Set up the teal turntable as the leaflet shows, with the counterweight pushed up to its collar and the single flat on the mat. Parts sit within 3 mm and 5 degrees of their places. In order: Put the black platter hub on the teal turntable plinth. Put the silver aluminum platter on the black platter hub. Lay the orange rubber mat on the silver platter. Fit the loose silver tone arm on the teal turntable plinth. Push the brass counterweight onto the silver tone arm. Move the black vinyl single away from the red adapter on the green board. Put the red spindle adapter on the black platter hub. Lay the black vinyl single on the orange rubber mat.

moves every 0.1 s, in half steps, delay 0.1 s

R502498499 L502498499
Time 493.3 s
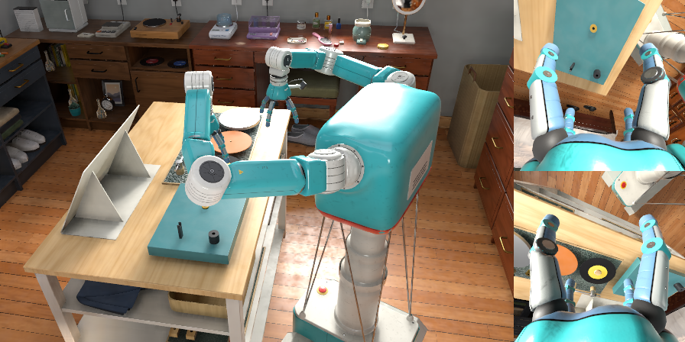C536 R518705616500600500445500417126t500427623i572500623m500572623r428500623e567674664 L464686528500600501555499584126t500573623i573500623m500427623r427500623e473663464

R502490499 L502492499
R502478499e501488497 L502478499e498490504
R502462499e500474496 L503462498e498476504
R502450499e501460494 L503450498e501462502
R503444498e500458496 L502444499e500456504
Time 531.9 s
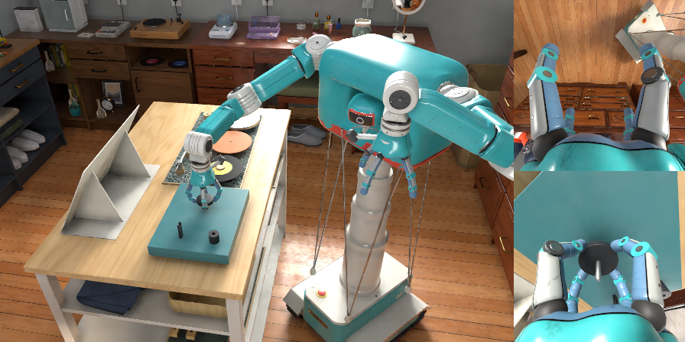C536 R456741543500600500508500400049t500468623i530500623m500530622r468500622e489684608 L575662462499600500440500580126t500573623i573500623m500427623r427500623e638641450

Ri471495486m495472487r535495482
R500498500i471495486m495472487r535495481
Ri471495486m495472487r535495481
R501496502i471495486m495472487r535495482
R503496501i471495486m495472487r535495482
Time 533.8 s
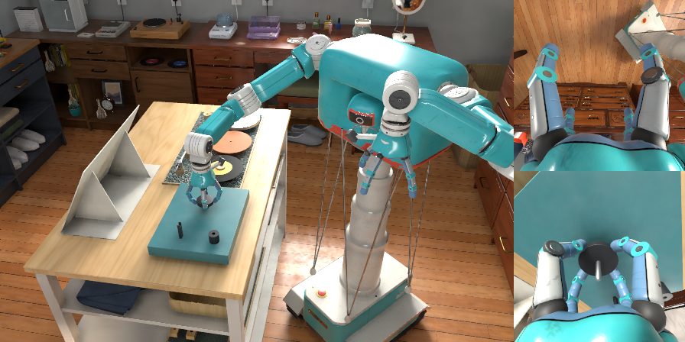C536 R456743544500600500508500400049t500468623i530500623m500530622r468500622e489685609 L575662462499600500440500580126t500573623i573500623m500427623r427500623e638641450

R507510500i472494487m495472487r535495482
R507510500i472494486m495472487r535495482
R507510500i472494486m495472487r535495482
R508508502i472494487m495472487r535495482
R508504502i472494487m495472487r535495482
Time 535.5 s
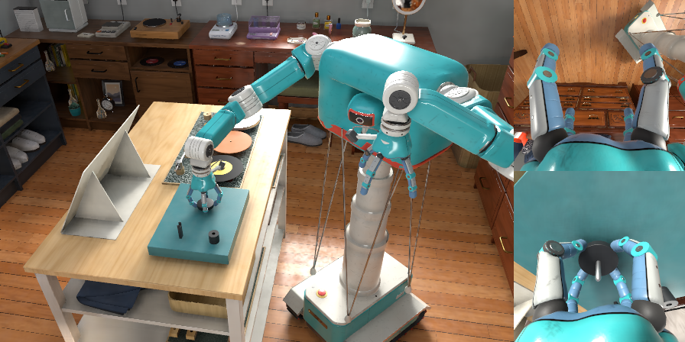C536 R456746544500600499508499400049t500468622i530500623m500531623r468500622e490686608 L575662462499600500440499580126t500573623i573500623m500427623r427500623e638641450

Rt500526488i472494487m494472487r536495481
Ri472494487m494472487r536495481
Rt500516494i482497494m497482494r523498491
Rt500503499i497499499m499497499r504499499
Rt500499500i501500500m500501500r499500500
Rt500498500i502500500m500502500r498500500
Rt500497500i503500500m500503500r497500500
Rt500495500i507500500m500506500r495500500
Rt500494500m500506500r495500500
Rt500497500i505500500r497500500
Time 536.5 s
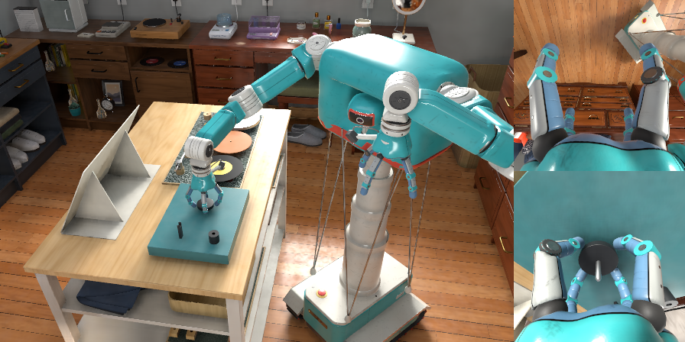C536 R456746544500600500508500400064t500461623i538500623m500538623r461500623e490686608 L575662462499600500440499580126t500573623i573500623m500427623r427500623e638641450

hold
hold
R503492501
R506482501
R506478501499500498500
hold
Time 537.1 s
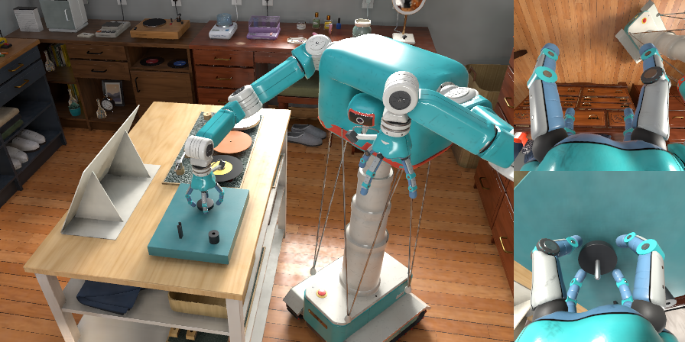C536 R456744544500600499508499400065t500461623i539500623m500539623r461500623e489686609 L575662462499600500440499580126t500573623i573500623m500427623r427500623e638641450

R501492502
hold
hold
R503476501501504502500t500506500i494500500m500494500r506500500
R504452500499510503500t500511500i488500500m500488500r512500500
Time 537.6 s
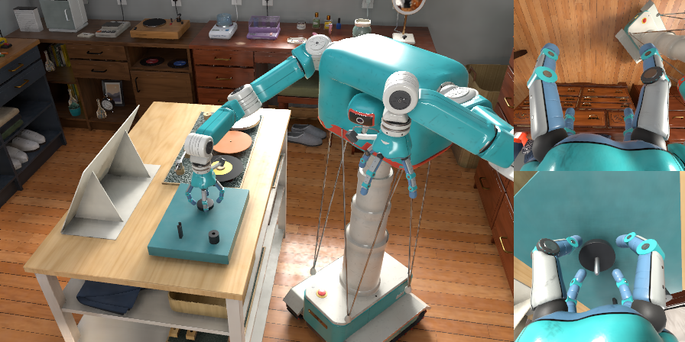C536 R457740544500600499506499400060t500464623i537500623m500537623r463500623e489685609 L575662462499600500440499580126t500573623i573500623m500427623r427500623e638641450

R502430503497516502500t500511500
R497418514495522503500t500503499i495500499m500495499r505500499
R486416538494532506500t500511497i484500495m500484495r516500495
R475426564493540504500t500502500i497500500m500497500r503500500
R470458593492548503500t500509498i487500496m500487496r513500496
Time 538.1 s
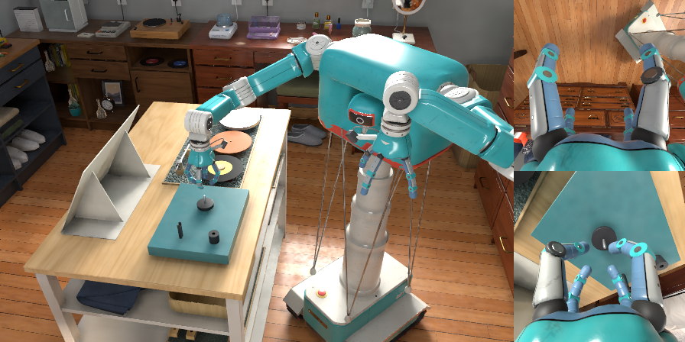C536 R453722551496600495482494402032t500476621i522500621m500522621r478500621e483681620 L575662462499600500440499580126t500573623i573500623m500427623r427500623e638641450

R470488615491552504500t500497502i505500503m500505503r495500503
R476504625491554504500i505500502m500505502r495500502
R484506627489556502500t500496502
R489502626488558500500
R493500626488558500500
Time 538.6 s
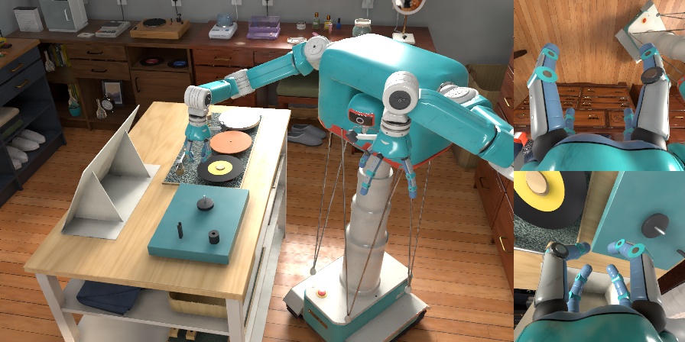C536 R447722584489599489435485425039t500474623i526500623m500526623r474500623e484688653 L575662462499600500440499580126t500573623i573500623m500427623r427500623e638641450

R499500627486558500500
R506500627486558500500
R513498627484558498500
R519498626483558496500
R523502628482558498500
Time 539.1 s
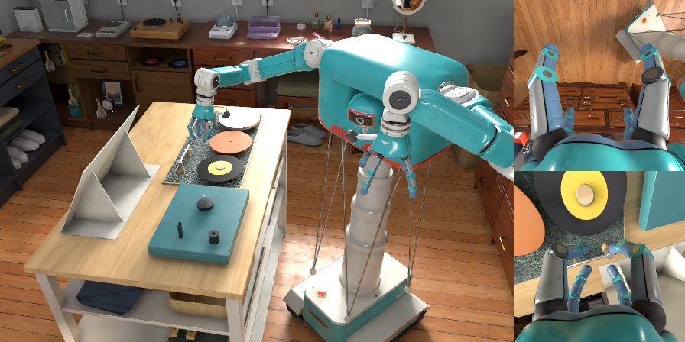C536 R449722619482597483406478473039t500474623i526500623m500526623r474500623e499689685 L575662462499600500440499580126t500573623i573500623m500427623r427500623e638641450

R526504628482558498500
R530504624481558496500
R534504619480558494500
R538504618480556494500
R544502619478554495500
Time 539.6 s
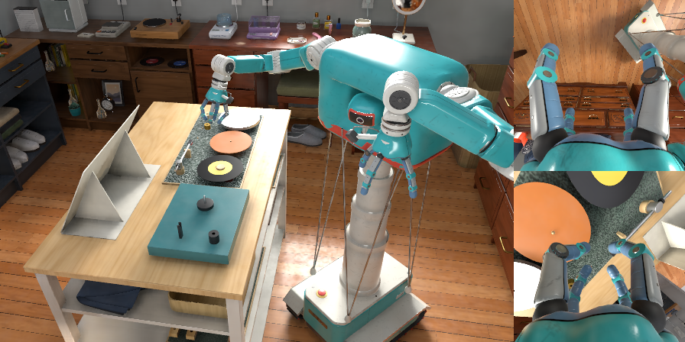C536 R457724652474594476406482530039t500474623i526500623m500526623r474500623e527691706 L575662462499600500440499580126t500573623i573500623m500427623r427500623e638641450

R550502618478554495500
R555504614477554494500
R558504612474552493500
R563506612472550494500
R567504611471550492500
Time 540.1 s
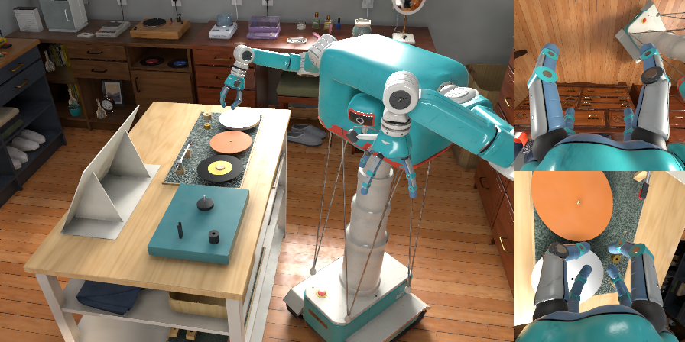C536 R472725683465588468433500574039t500474623i526500623m500526623r474500623e559698711 L575662462499600500440499580126t500573623i573500623m500427623r427500623e638641450

R572502608470548493500
R575502601466546496500
R579504596463544498500
R586504589457538504500
R586508578453532509500
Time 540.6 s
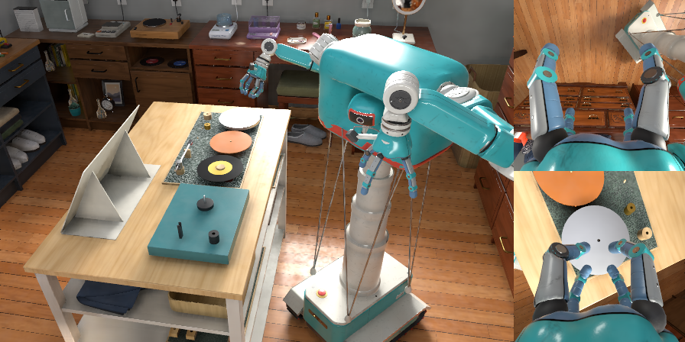C536 R493726710452576456469531590039t500474623i526500623m500526623r474500623e583701705 L575662462499600500440500580126t500573623i573500623m500427623r427500623e638641450

R562530555454526513500
R530554531457520514500
R504562509468514509500
R492558498481510503500
R491544494490506499500
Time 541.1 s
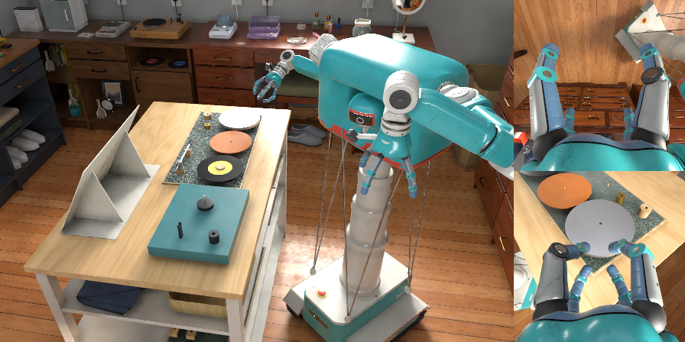C536 R500739718437553444480558578039t500474623i526500623m500526623r474500623e585709697 L575662462499600500440499580126t500573623i573500623m500427623r427500623e638641450

R494530494496502498500
R495514496499502498500
hold
R500498500500500500500
hold
hold
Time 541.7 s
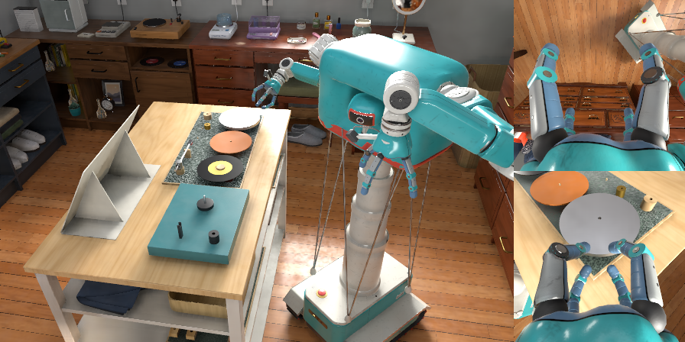C536 R500744717437553444481560577039t500474623i526500623m500526623r474500623e584711695 L575662462499600500440499580126t500573623i573500623m500427623r427500623e639641450

R493516497
R488534493
R487536492
R491526494
R494512494
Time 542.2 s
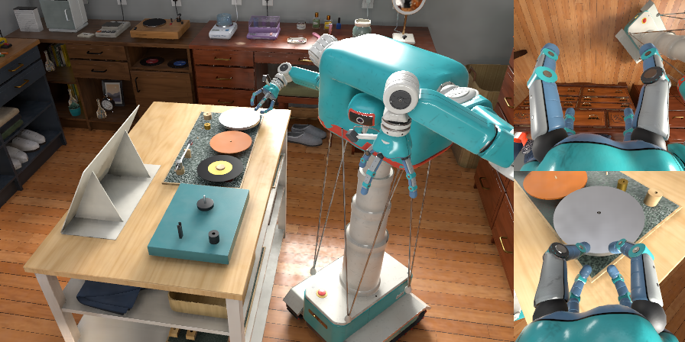C536 R497751715437553443481560577039t500474623i526500623m500526623r474500623e581713694 L575662462499600500440499580126t500573623i573500623m500427623r427500623e638641450

R493502493
R488498489e492510491
R483498485
R481498481 L500498500
R482498483
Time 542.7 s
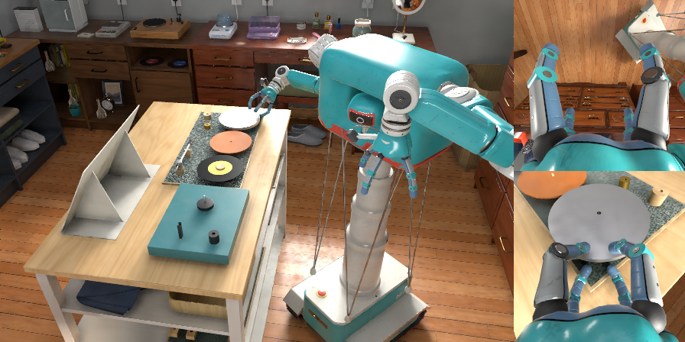C536 R494752712437553443481560577039t500474623i526500623m500526623r474500623e579716692 L575662462499600500440499580126t500573623i573500623m500427623r427500623e639641450

R487498487
R490498492
hold
hold
hold
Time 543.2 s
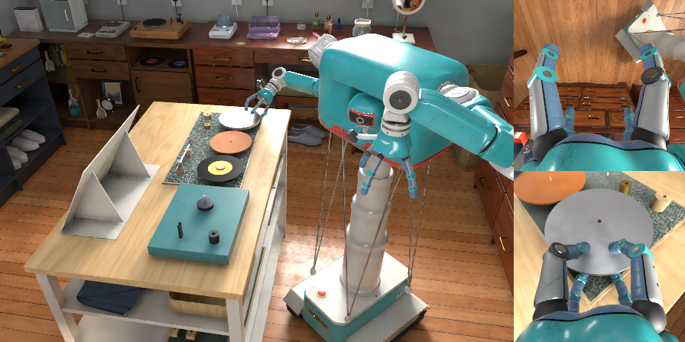C536 R491752710437553444481560578039t500474623i526500623m500526623r474500623e578716692 L575662462499600500440499580126t500573623i573500623m500427623r427500623e639641450

Rt500505500i495500500m500496500r504500500
hold
Rt500505500i495500500m500495500r504500500
Rt500505500i495500500m500495500r504500500
Rt500505500i495500500m500495500r504500500
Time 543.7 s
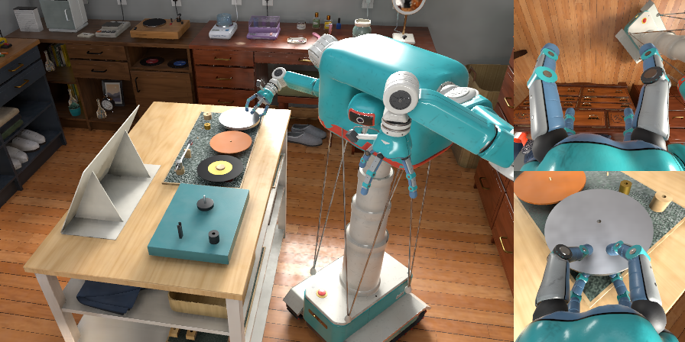C536 R491752710437553444481560578028t500481623i520500623m500521623r478500623e578716692 L575662462499600500440499580126t500573623i573500623m500427623r427500623e639641450

Rt500505500i495500500m500495500r505500500
Rt500502500i499500500m500499500r501500500
Rt500509496i486500493m500486493r513500494
Rt500517490i474500484m500474484r525500485
Rt500523485i466500476m500466476r533500477
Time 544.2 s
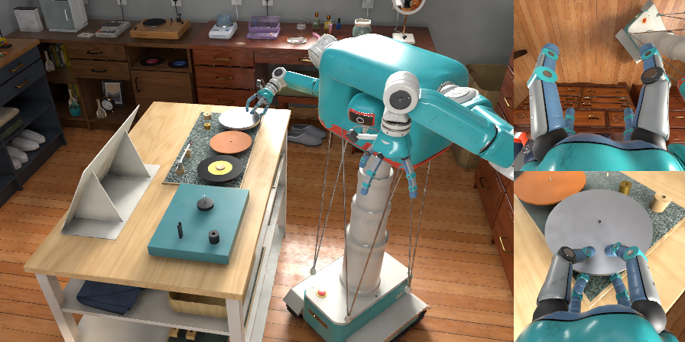C536 R491752710436553443481560577022t500484623i518500623m500519623r480500623e578716692 L575662462499600500440499580126t500573623i573500623m500427623r427500623e639641450

R503496501497500502500i468500477
R503490501493500507500t500520487i469500478
R504486502490500511500
R502482503486500516500i470500479
R503480505483500521500
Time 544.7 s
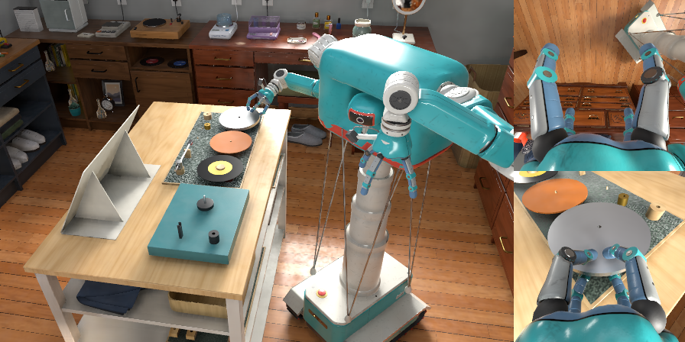C536 R491749710432540439475565572016t500487621i515500621m500516622r483500621e577718690 L575662462499600500440499580126t500573623i573500623m500427623r427500623e639641450

R505474504479500523500t500517489i472501480m500470479r528501480
R505468504477500524500
R506462506477500527500i473501481m500473481r526501483
R502452503477500527500
R500444500479500526500
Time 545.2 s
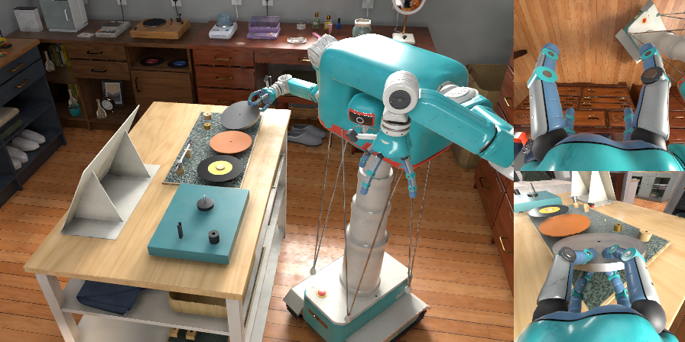C536 R492741710426511434460571558016t500486622i515500622m500515621r485500620e573720688 L575662462499600500440500580126t500573623i573500623m500427623r427500623e639641450

R498434494484496520500
R499428491494492509500
R497434485502484499500t500520487i472500479m500474483r525500484
R496450476506474494500
R492466469507468493500
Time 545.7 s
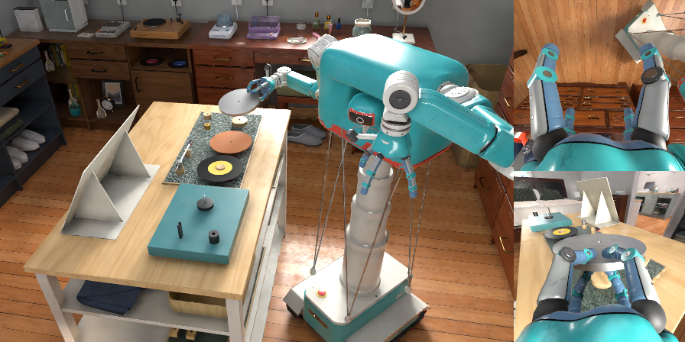C536 R491726706437509423450571549016t500486622i514500622m500515621r485500620e573718692 L575662462499600500440500580126t500573623i573500623m500427623r427500623e639641450

R491478468510468493500
R488486453510470493500
R486488430508472495500
R481488412506474498500
R479488402503478501500
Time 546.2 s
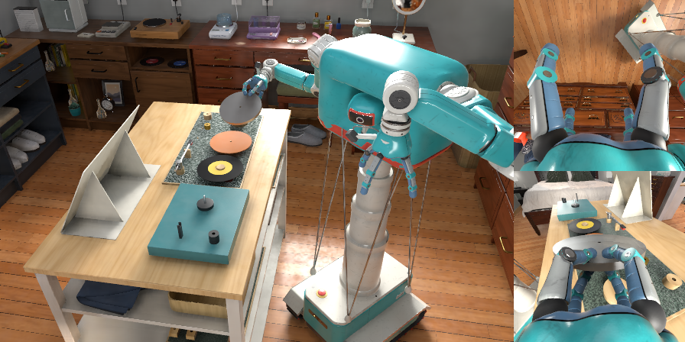C536 R487724688460521411442570542016t500486622i514500622m500515621r485500620e568716695 L575662462499600500440500580126t500573623i573500623m500427623r427500623e639641450

R481490398501484502500
R484488398500488500500
R485486400498488501500
R484486401498490501500
R482486399497492502500t500520486i472500478e483528463
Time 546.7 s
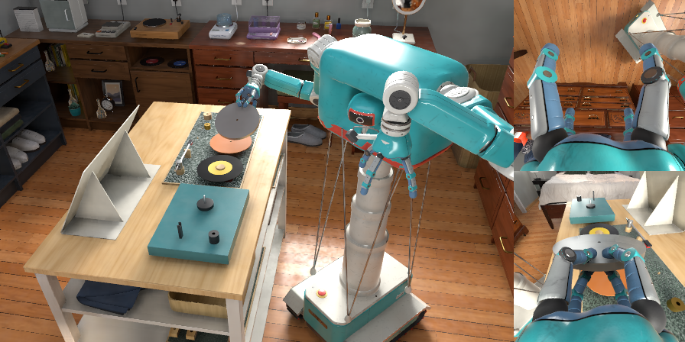C536 R483722660471524407438569537016t500486622i514500622m500515621r485500620e566721688 L575662462499600500440500580126t500573623i573500623m500427623r427500623e639641450

R483486397497492502500e479528461
R483488397496492500500e477526460
R484490398496494500500
R485490400494496502500i472499478r524499485
R485488400494496502500
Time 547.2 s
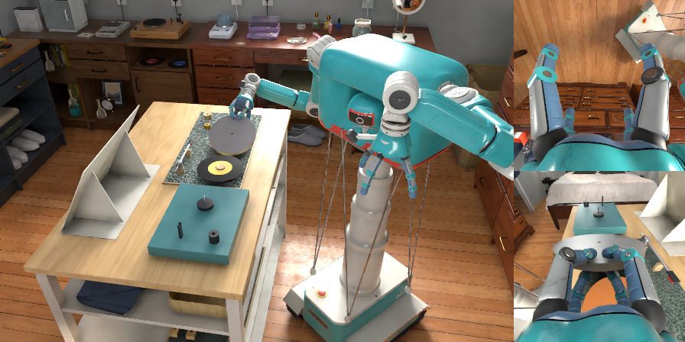C536 R478721631477523406436569533016t500486622i514500622m500515621r485500620e560728678 L575662462499600500440500580126t500573623i573500623m500427623r427500623e638641450

R484488401497494502500
R482488402495496503500i471499478m501475484r524499485
R481488400494498502500
R481488398494498502500e466518441
R481488398492498503500i471499477m501475484r524499485e466516436
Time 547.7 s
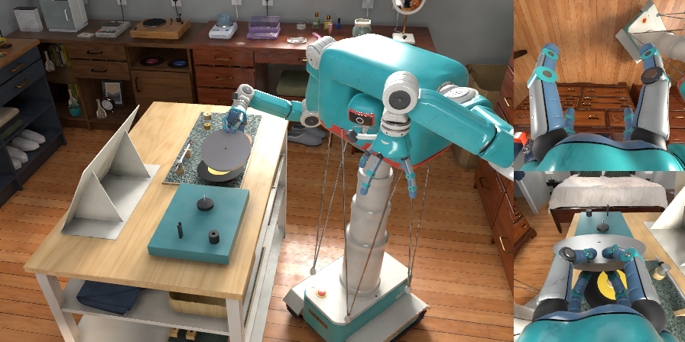C536 R474720606480523405434569530016t500486622i514500622m500515621r485500620e551732666 L575662462499600500440500580126t500573623i573500623m500427623r427500623e638641450

R481488398491500501500e470514436
R482488399491502501500i471499477m501475484r524499485e475512435
R485488400489502502500i471499477m501475484r524499485e481508431
R485488403488508503500i471499477m501475484r524499485e493506426
R483488404486514504500i471499477m501475484r524499485e504506421
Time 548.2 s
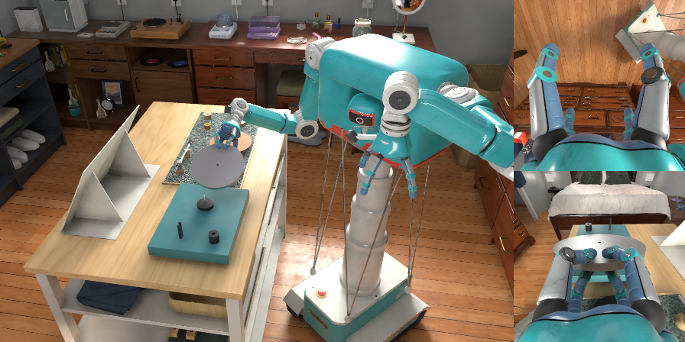C536 R469718578478517404434570527016t500486622i514500622m500515621r485500620e545735649 L575662462499600500440500580126t500573623i573500623m500427623r427500623e639641450

R486490416482520505500t500521485i471499477m501475484r524498485
R492494436478526507500i471499477m501475484r524498485
R498506456478528510500i471498477m501475484r524498486
R500528467479528509500i471498476m501475484r524498485
R500544474483524506500i471498476m501475484r524498485
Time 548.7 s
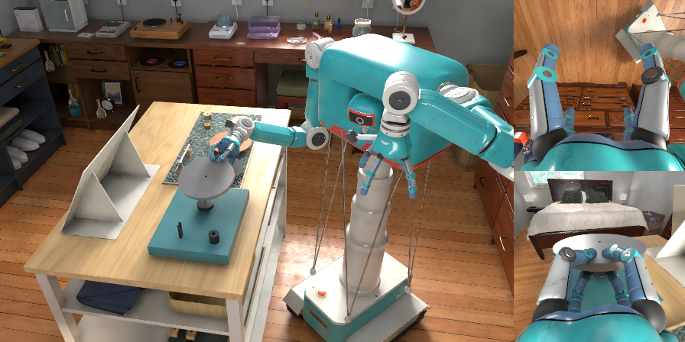C536 R465721562457501410437571531016t500486622i514500622m500515621r485500621e556735631 L575662462499600500440500580126t500573623i573500623m500427623r427500623e638641450

R501552483487514506500i471498476m501475484r524498485
R502544492492506505500i471498476m501475484r524498485e510502508
R504532500i471498476m501475484r524498485e499504520
R504516502i471498476m501475484r524498485e498502516
R503500501497500502500i471498476m501475484r524498485e499500506
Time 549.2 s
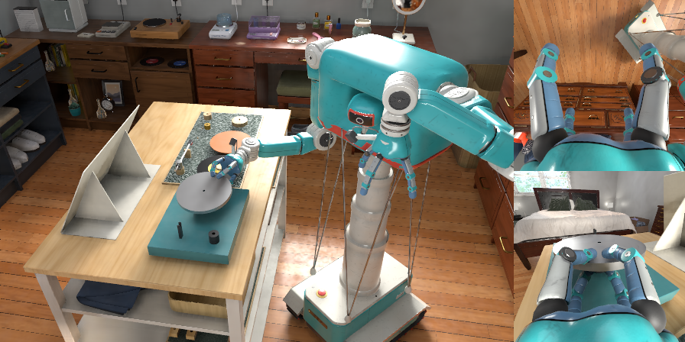C536 R465733560450496413437571532016t500486622i514500622m500515621r485500621e559736632 L575662462499600500440500580126t500573623i573500623m500427623r427500623e638641450

Ri471498476m501475484r524498485
Ri471498476m501475484r524498485
R503492501495500503500i471498476m501475484r524498485
Ri471498477m501475485r524498486
Ri471498477m501475485r524498486
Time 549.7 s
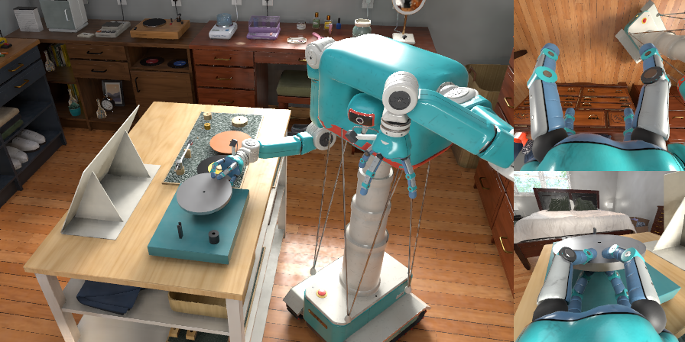C536 R465733559450495413437571532016t500486622i514500622m500515621r485500621e559736632 L575662462499600500440499580126t500573623i573500623m500427623r427500623e638641450

Ri471498476m501475484r524498486
Ri471498476m501475484r524498485
Ri471498476m501475484r524497486
R503488501i471498476m501475485r524497486
Ri471498476m502475485r523497486
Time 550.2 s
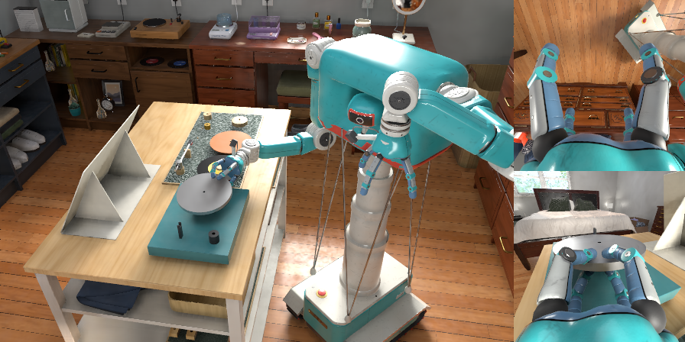C536 R465733559450495413437571532016t500486622i514500622m500515621r485500621e559736632 L575662462499600500440500580126t500573623i573500623m500427623r427500623e638641450

Ri471498476m502475485r523497486
Ri471498476m502475485r523497486
Ri471498476m502475485r523497486
R503492501495500503500i471498476m502475485r523497486
R503494501492500503500i471498476m502475485r523497486
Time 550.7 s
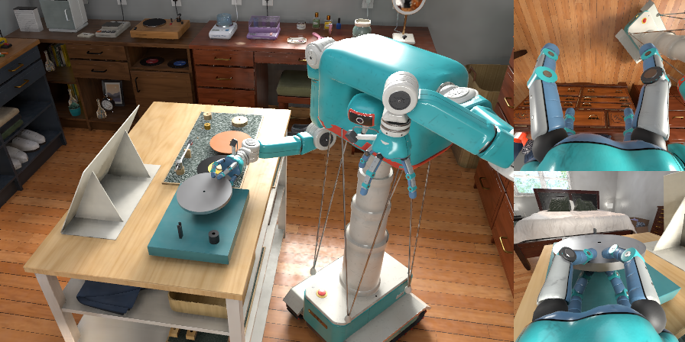C536 R465733559450495413437571532016t500486622i514500622m500515621r485500621e560736632 L575662462499600500440500580126t500573623i573500623m500427623r427500623e638641450

R503498501492500503500i471498476m502475485r523497486
R501498502492500503500i471498476m502475485r523497486
R501498502493500504500i471498476m502475485r523497486
R502498499i471498476m502475485r523497486
R502498499t500521485i471497476m502476485r523497486
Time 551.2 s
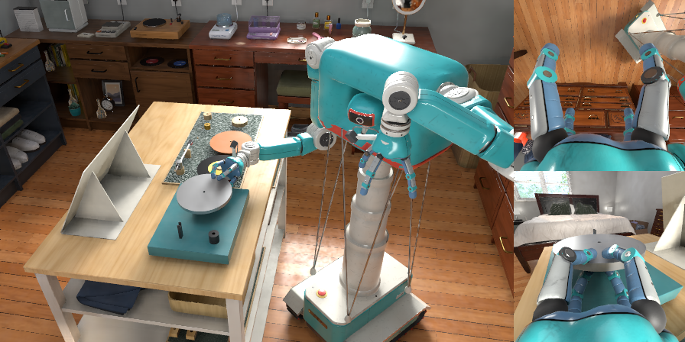C536 R465735560450492414436571530016t500486622i514500622m500515621r485500621e560735631 L575662462499600500440500580126t500573623i573500623m500427623r427500623e638641450

R502498499i471497476m502476485r523497486
R503498501i471497475m502476485r523497486
R503500501i471497475m502476485r523497486
R503502501i471497475m502476485r523497486
R502504499i471497476m502476485r523497486
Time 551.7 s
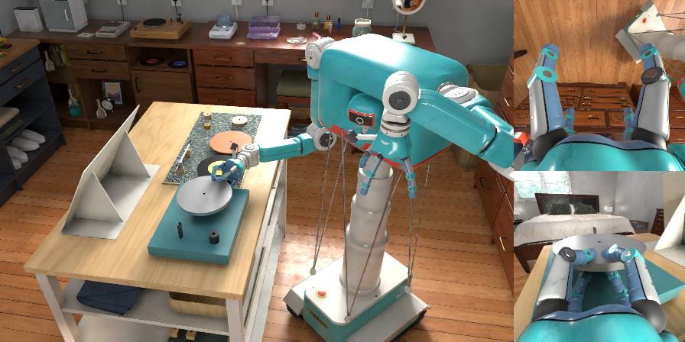C536 R465737559450492414436571530016t500486622i514500621m500515621r485500621e560735631 L575662462499600500440500580126t500573623i573500623m500427623r427500623e638641450

R502502499i471497475m502476485r523497486
R503498501i471497475m502476485r523497486
R501494502i471497475m502476485r523497486
Ri471497475m502476485r523497486
Rt500521484i471497475m502476485r523497486
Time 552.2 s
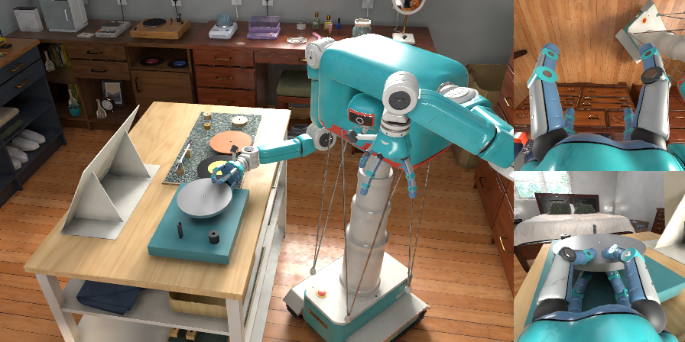C536 R465738559450492414436571530016t500486622i514500621m500515621r485500621e559735630 L575662462499600500440500580126t500573623i573500623m500427623r427500623e638641450

R503492501i471497475m502476485r523497486
Ri471497475m502476485r523497486
Ri471497476m502476486r523497487
R503492501498500501500t500519487i473497479m502479488r520497489
R503494501508500495500t500515490i478497484m502485493r514496494
